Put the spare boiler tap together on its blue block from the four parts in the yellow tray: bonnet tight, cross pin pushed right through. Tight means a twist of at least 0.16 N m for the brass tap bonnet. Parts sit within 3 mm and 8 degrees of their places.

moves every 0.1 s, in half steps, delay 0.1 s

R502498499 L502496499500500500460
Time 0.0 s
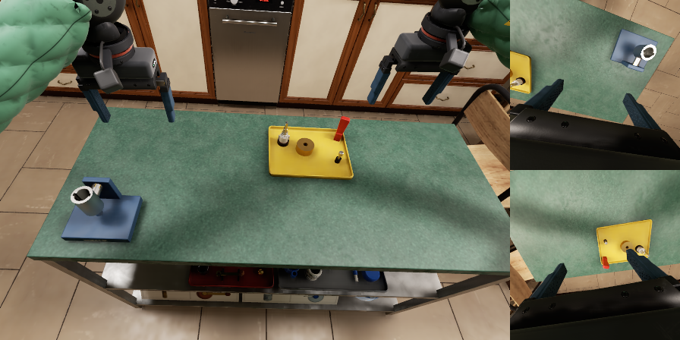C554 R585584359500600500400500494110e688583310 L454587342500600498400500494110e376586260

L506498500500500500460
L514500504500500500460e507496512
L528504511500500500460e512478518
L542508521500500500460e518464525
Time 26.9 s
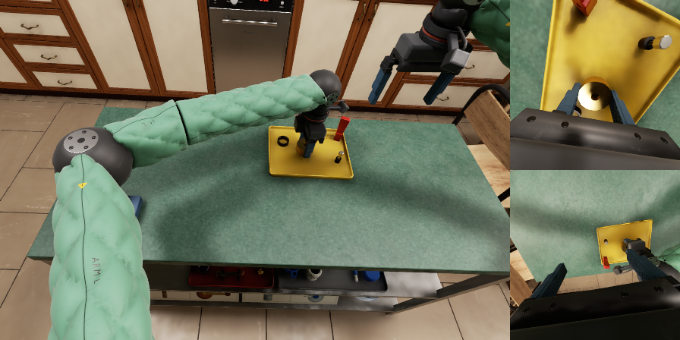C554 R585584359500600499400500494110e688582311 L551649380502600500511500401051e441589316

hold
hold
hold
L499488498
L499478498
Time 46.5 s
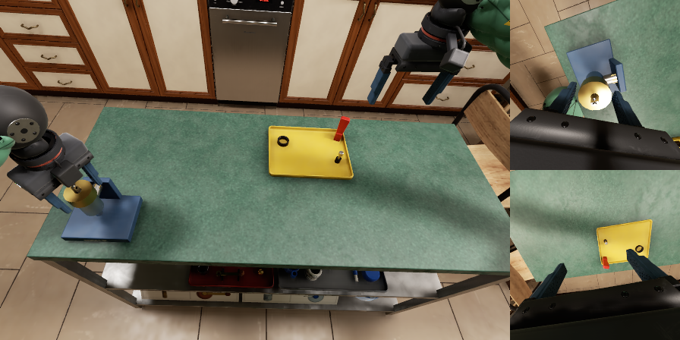C554 R585584359500600500400500494110e688583310 L421620319499600501532499595066e359587211

L501496498500392500500e502496509
L502496499500392500500
L504496499500390500500
L502496499500392500500
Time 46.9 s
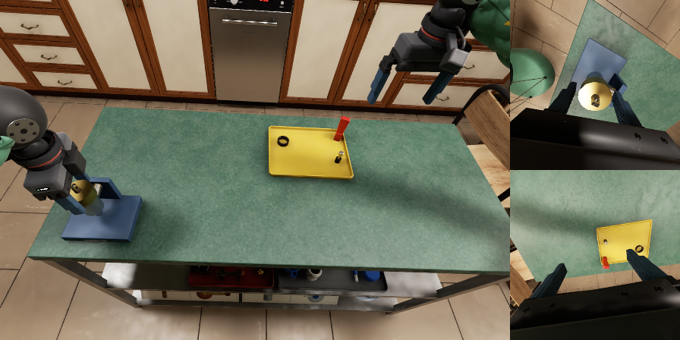C554 R585584359500600500400500494110e688583310 L421620319499600500448499585066e359587211

L501496498500394500500
L501496498500392500500e502496509
L501496498501392498500
L501494498501392498500
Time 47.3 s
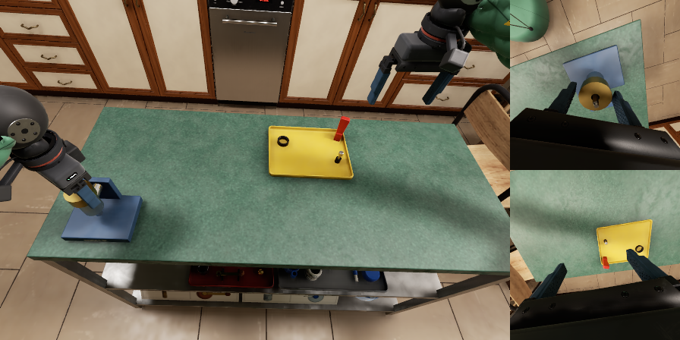C554 R585584359500600499400500494110e688583310 L421620319499600499406500535066e359586211

L501498498500394500500
L502498499500392500500
L502498499500392500500
L503496497498392499500e503494511
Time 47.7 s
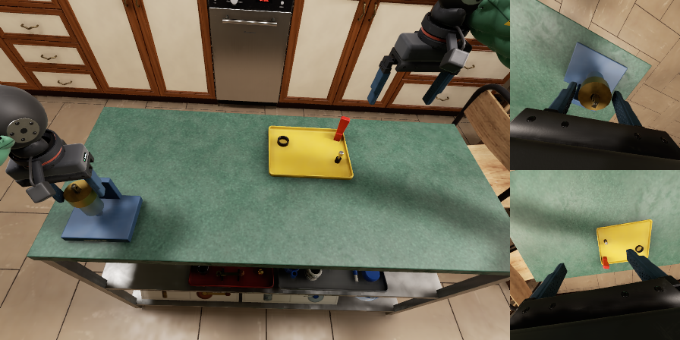C554 R585584359500600499400500494110e688583310 L422620318500600499408500461066e359587211

L502496499500390500500
L501494498500392500500
L501498496501392498500
L501496496501392498500
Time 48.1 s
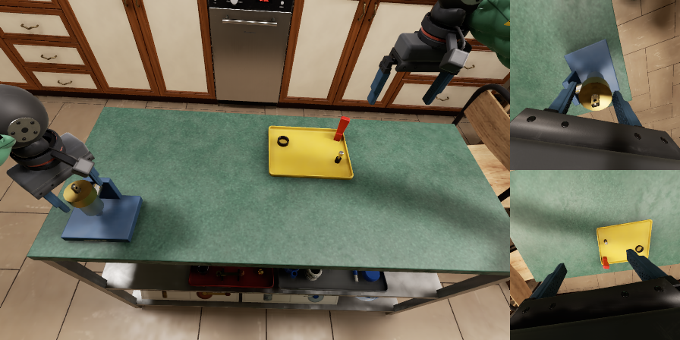C554 R585584359500600499400500494110e688583310 L422620318501600499462500408066e359586211

L502496499500394500500
L502496499500392500500e503496511
L502496499500396500500
L503496497500412500500
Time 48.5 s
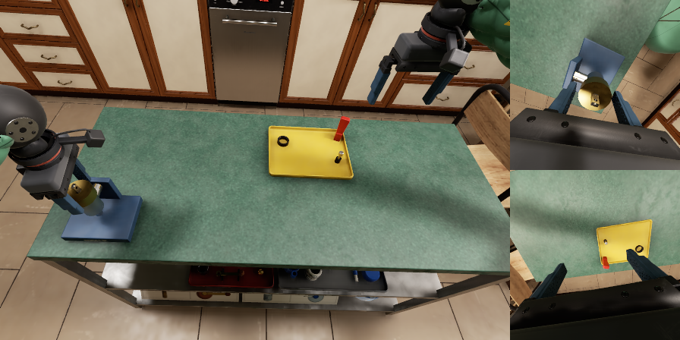C554 R585584359500600499400500494110e688583310 L422620319502600501544500410066e359586211

L503498497500436500500
L502498499500466500500
hold
hold
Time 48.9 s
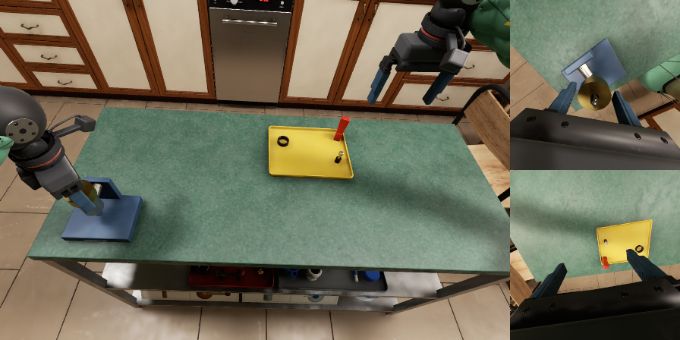C554 R585584359500600500400500494110e688583310 L422621319502600501569500428066e359586211

hold
L501496498500500500496
hold
hold
L503496497
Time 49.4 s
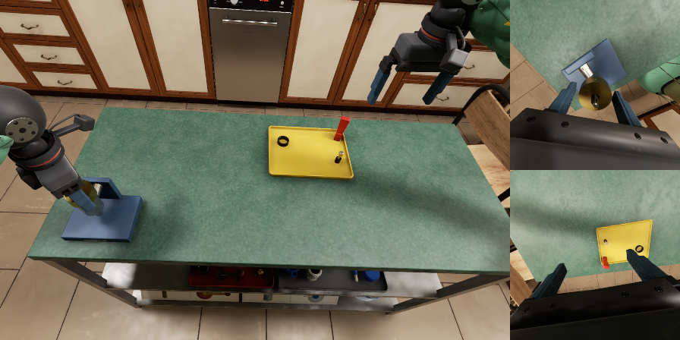C554 R585584359500600500400500494110e688583310 L422620319502600501569499428066e359586211

hold
L502496499
L502496499500500500496
hold
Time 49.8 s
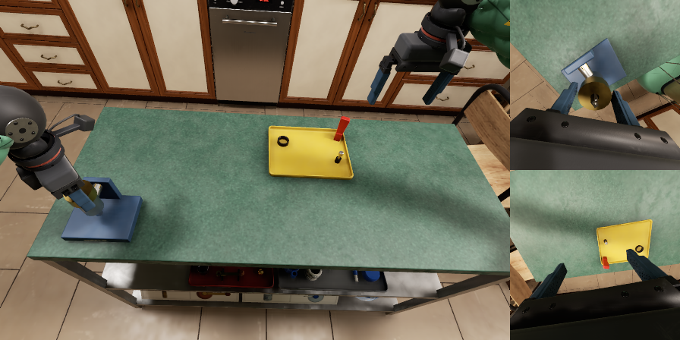C554 R585584359500600500400500494110e688583310 L422620319502600501569499428058e359586211

L502496499500500500496
hold
L502496499502500501496
hold
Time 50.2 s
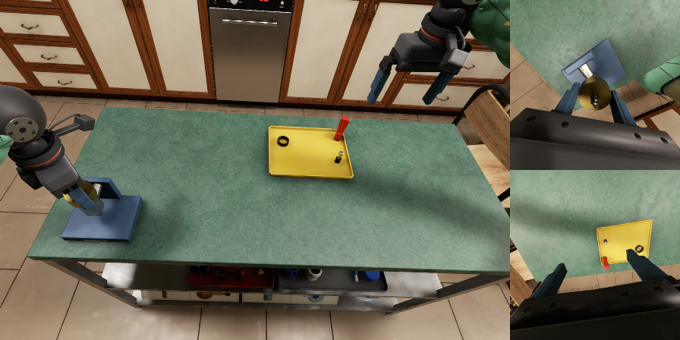C554 R585584359500600499400500494110e688583310 L422620319502600501569500428051e359586211

L503496497500500500496
hold
L503496497500508500500
L503496497500522500500
L503496497500542500500
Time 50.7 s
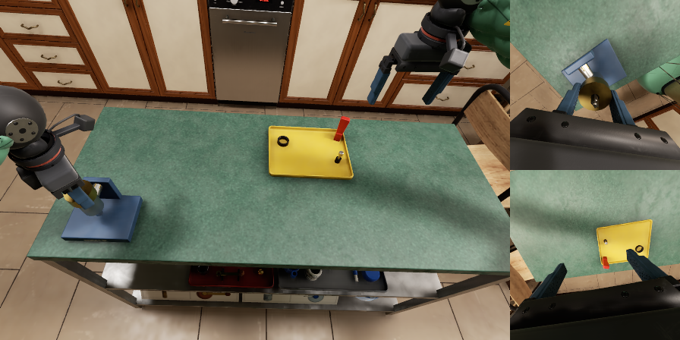C554 R585584359500600499400500494110e688583310 L422620319502600502566500425051e359586211

L502498499499560502500
L502498499499570502500e501496511
L502498499500574500500
L501496498500574500500
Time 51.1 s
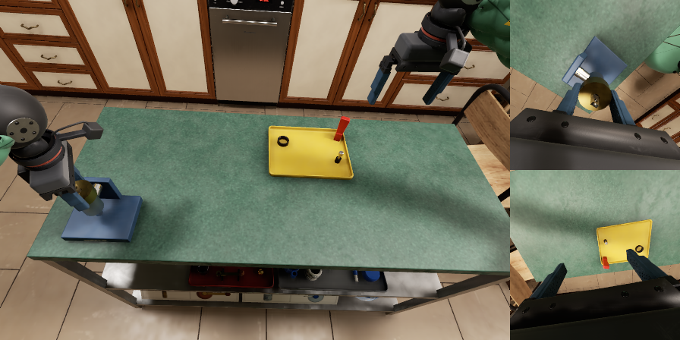C554 R585584359500600500400500494110e688583310 L422620319502600501530500405051e359586211

L502496499500574500500
L502496499500574500500
L502496499500574500500
L502496499500574500500
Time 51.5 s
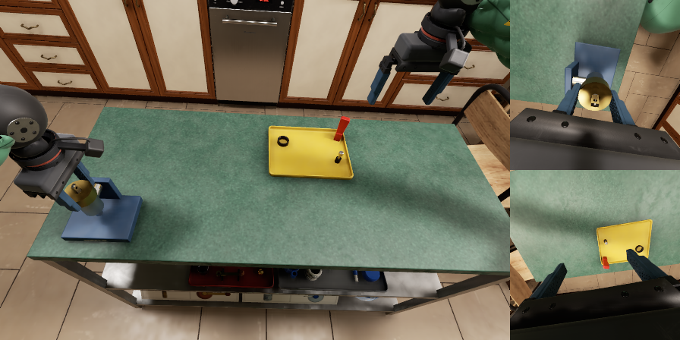C554 R585584359500600500400500494110e688583310 L422620318502600500479500402051e359586211

L502496499500574500500
L502496499502572501500e502494507
L502496499502574501500
L502496499500574500500
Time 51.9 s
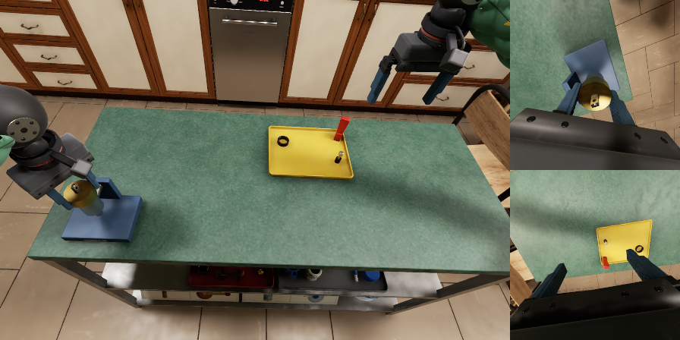C554 R585584359500600500400500494110e688583310 L422621318501600499433500426051e359586211

L502496499500574500500
L502496499500574500500
L502496499500572500500
L502496499502574501500
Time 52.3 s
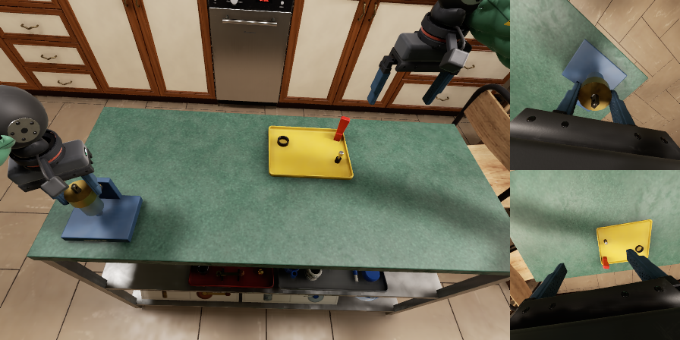C554 R585584359500600500400500494110e688583310 L421621318501600498404500470051e359586211

L502496499502572501500
L502496499500574500500
L502496499500574500500
L502496499500574500500e502492507
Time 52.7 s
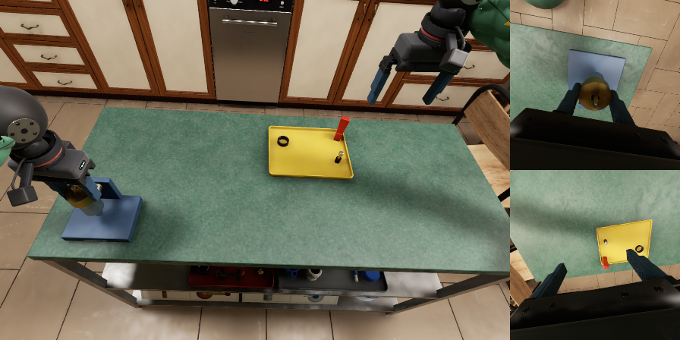C554 R585584359500600500400500494110e688583310 L421621318500600499402500522051e359587211

L502496499500572500500
L502496499502574501500
L502496499502574501500
L502496499500572500500
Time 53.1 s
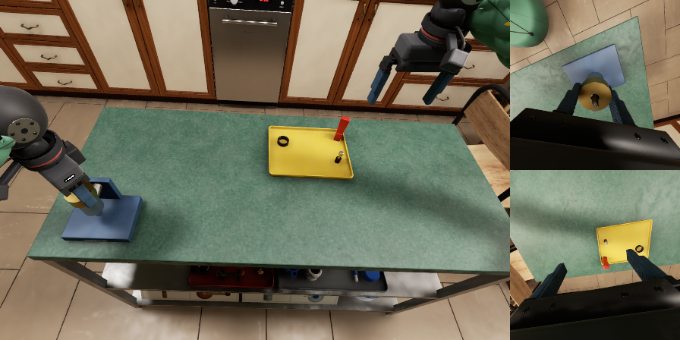C554 R585584359500600499400500494110e688583310 L421621319499600499431500572051e359586211

L502496499500574500500
L502496499502574501500
L502496499502574501500
L502496499502574501500
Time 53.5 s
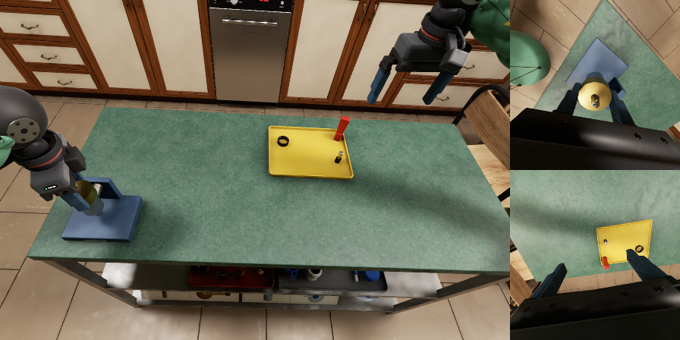C554 R585584359500600499400500494110e688583310 L421621319499600500476500597051e359587211

L502496499502574501500
L502496499502572501500
L502496499502574501500
L502496499502574501500e502494507
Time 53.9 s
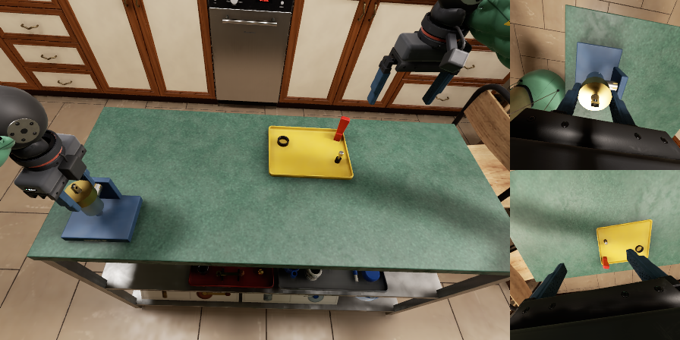C554 R585584359500600500400500494110e688583310 L421621319499600500528500596051e359587211

L502496499502574501500
L502496499502572501500
L502496499502574501500
L502496499502574501500
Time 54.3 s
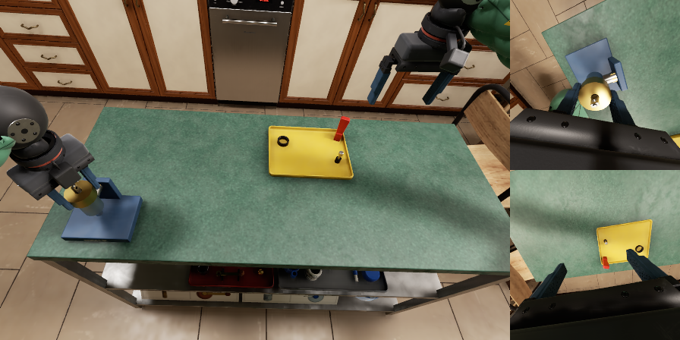C554 R585584359500600500400500494110e688583310 L421621319499600501567500574051e359587211

L503496497500574500500
L503496497500574500500
L503496497500574500500
L503496497500572500500
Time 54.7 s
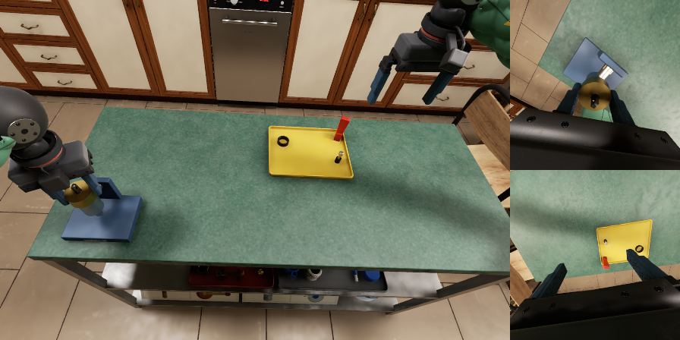C554 R585584359500600499400500494110e688583310 L422621319500600502595500530051e359587211

L503496497500574500500
L502496499500566500500e502496509
L502496499500552500500
L502496499500534500500
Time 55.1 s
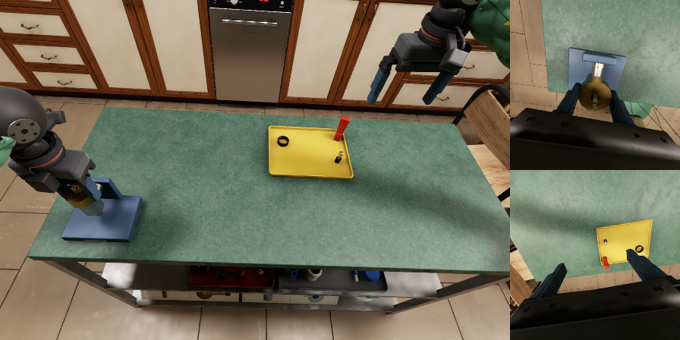C554 R585584359500600500400500494110e688583310 L422621319500600502598500482051e359587211

hold
hold
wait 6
L502496499500500500515
hold
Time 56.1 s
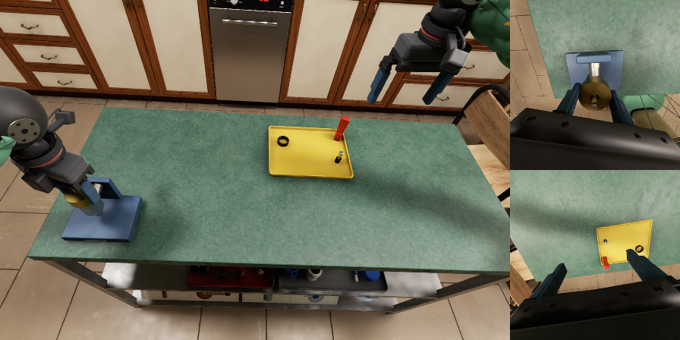C554 R585584359500600500400500494110e688583310 L422621319501600501596500472051e359587211

hold
hold
L501496496500490500500
L501496498500470500500
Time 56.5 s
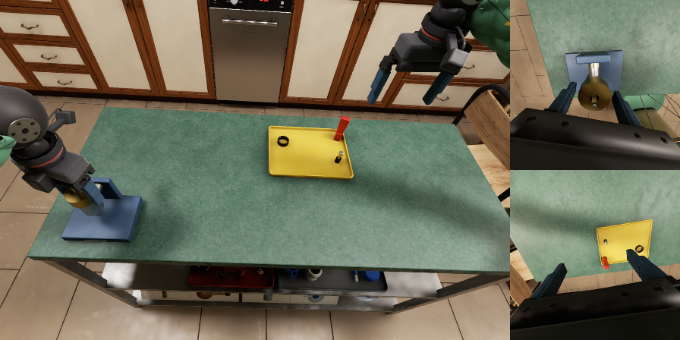C554 R585584359500600499400500494110e688583310 L422621319501600501596500472066e359587211

L502496499500444500500
L502496499500418500500
L502496499500402500500
L502496499500394500500
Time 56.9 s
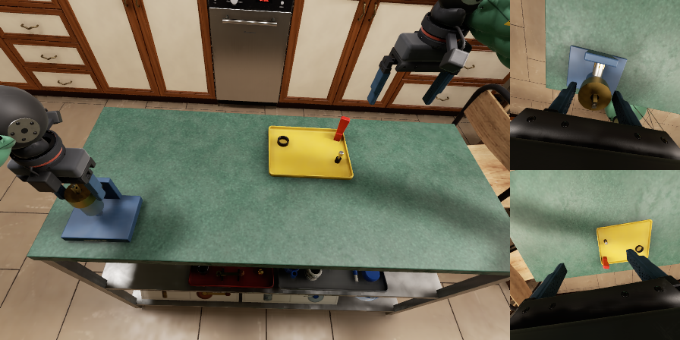C554 R585584359500600500400500494110e688583310 L422621320500600501597499525066e359587211

L502498499500390500500e502496507
L501498496500390500500
L501496498500392500500
L502496499500392500500
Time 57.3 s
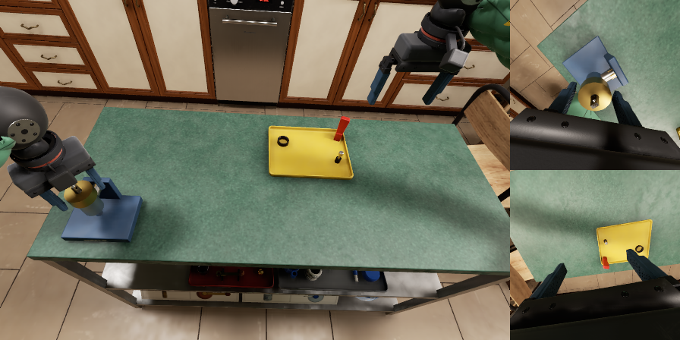C554 R585584359500600499400500494110e688583310 L421621319499600501559499581066e359587211

L502496499500392500500
L502496499500394500500
L502496499500394500500e503494511
L502496499500392500500
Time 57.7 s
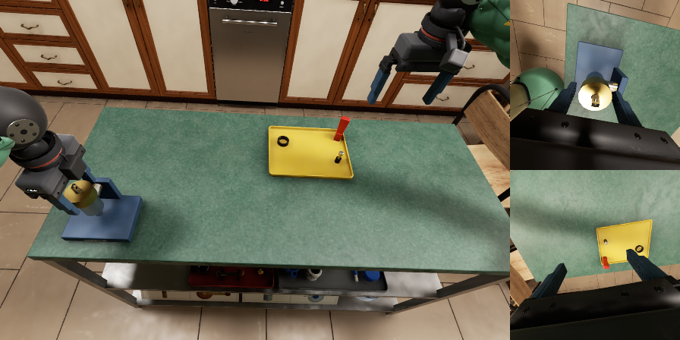C554 R585584359500600500400500494110e688583310 L421621319499600500487499599066e359587211

L502494499500390500500
L501496498500392500500
L501496498500392500500
L502498499500392500500
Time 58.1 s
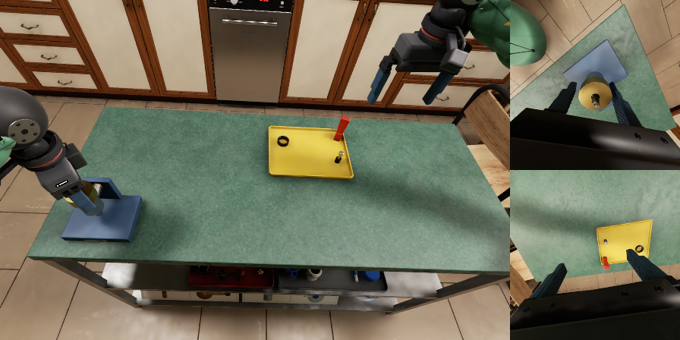C554 R585584359500600499400500494110e688583310 L421621319499600499415500553066e359587211

L502498499500394500500e502494509
L502496499500392500500
L501494498501394498500
L503498497501392498500
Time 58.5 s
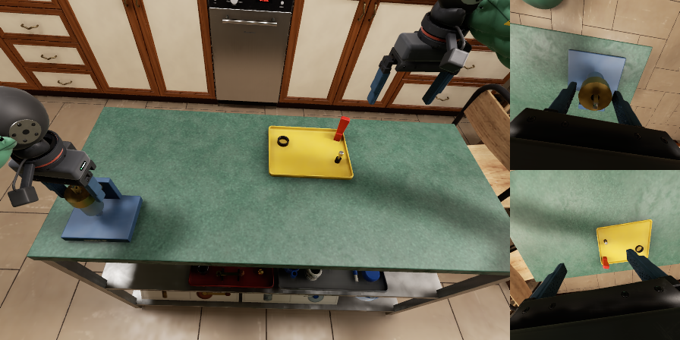C554 R585584359500600500400500494110e688583310 L421621318500600499400500490066e359586211

L501496498500392500500
L502496499500392500500
L502496499500392500500
L503496497500390500500e502498509
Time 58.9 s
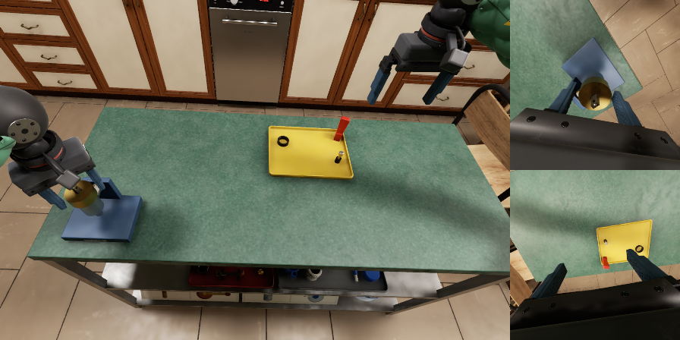C554 R585584359500600499400500494110e688583310 L422621318501600499435500424066e359587211

L501496498500392500500
L501496498501390498500
L502498499501392498500
L502496499500392500500e503494511
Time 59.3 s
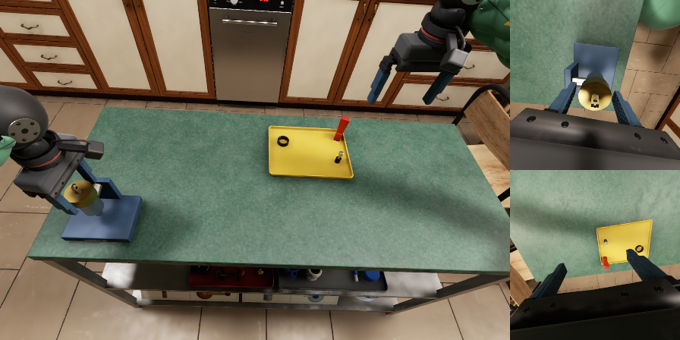C554 R585584359500600500400500494110e688583310 L422621319502600500508500400066e359587211

L502496499500404500500
L502494499500422500500
L503496497500448500500
L502496499500476500500
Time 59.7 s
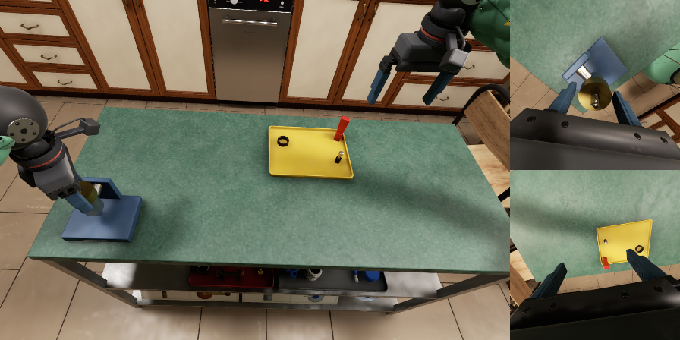C554 R585584359500600500400500494110e688583310 L422621319502600501567500426066e359586211

hold
L501498498500500500500
hold
hold
L502496499500500500496
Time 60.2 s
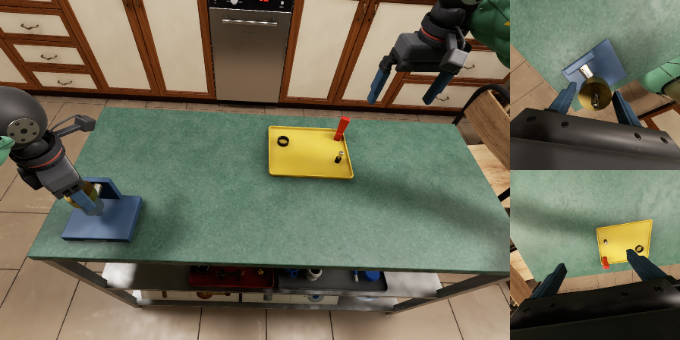C554 R585584359500600500400500494110e688583310 L422621319502600501569500427066e359586211

hold
hold
L503496497500500500496
hold
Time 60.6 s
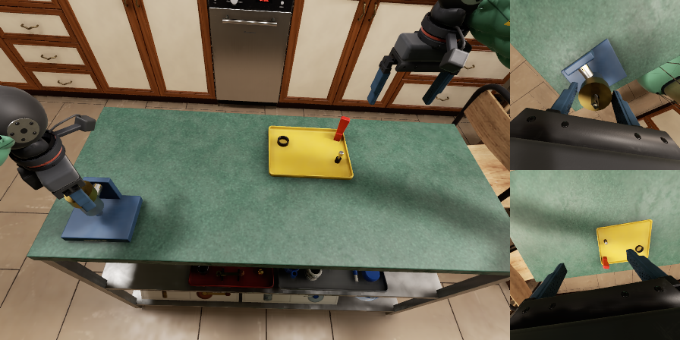C554 R585584359500600499400500494110e688583310 L422621319502600501569499428058e359586211

L502496499500500500496
hold
L502496499500500500496
hold
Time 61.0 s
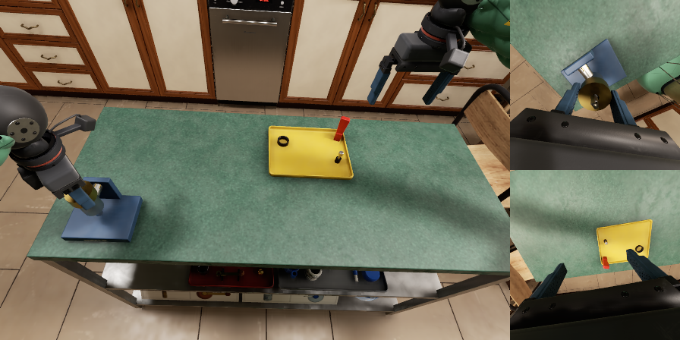C554 R585584359500600499400500494110e688583310 L422621319502600501569499428051e359586211

L501496498502500501496
hold
hold
L501496496499502502500
L502496499499514502500
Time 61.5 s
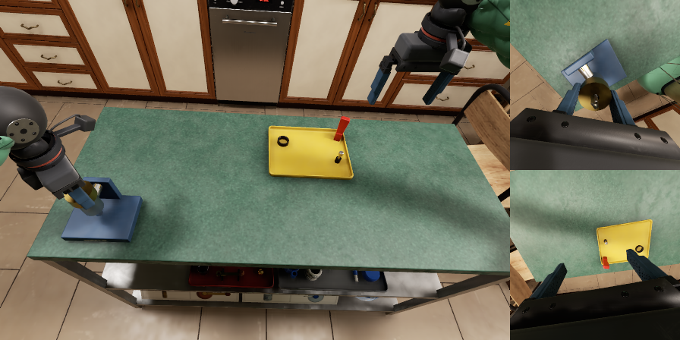C554 R585584359500600500400500494110e688583310 L422621319502600501569500428051e359586211

L502496499500528500500
L502496499500548500500
L501496496500564500500
L501496496500570500500
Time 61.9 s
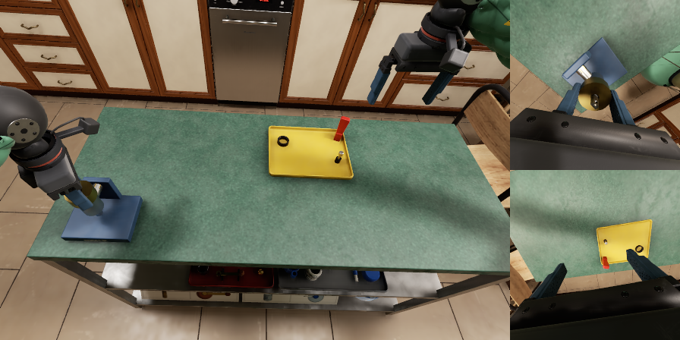C554 R585584359500600500400500494110e688583310 L422621319502600501549500413051e359586211

L501496496500572500500
L502496499500574500500
L502496499500574500500e503492511
L502496499502574501500
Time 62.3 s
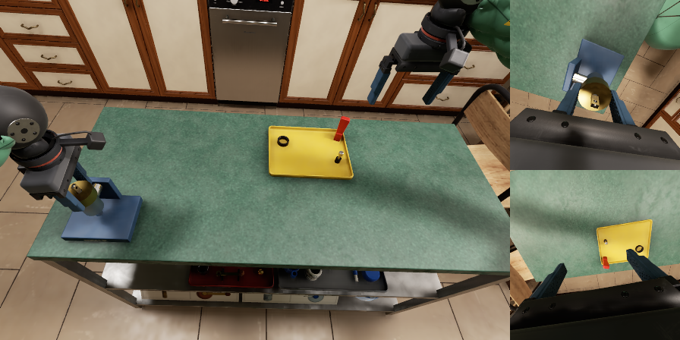C554 R585584359500600500400500494110e688583310 L422621319502600500499500400051e359586211

L501496498502574501500
L501496498502574501500
L501496498502574501500
L501496498502572501500
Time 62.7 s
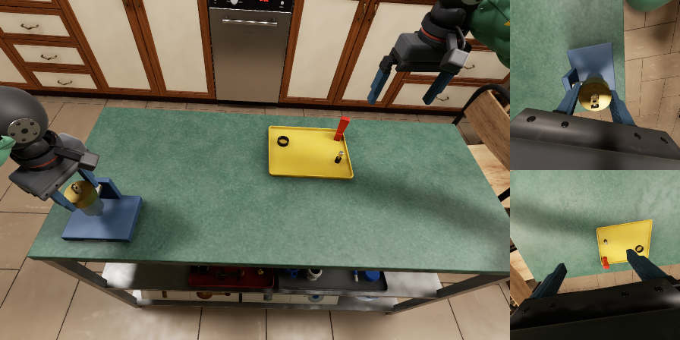C554 R585584359500600499400500494110e688583310 L422621318502600499449500414051e359586211

L502496499502572501500
L502496499502574501500
L502496499502574501500
L502498499500574500500
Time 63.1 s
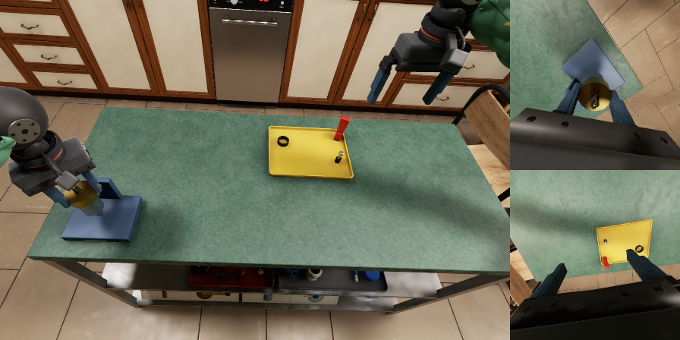C554 R585584359500600500400500494110e688583311 L422621318501600499413500451051e359587211

L502498499500574500500
L502498499500574500500e502496509
L502498499500572500500
L502498499502572501500
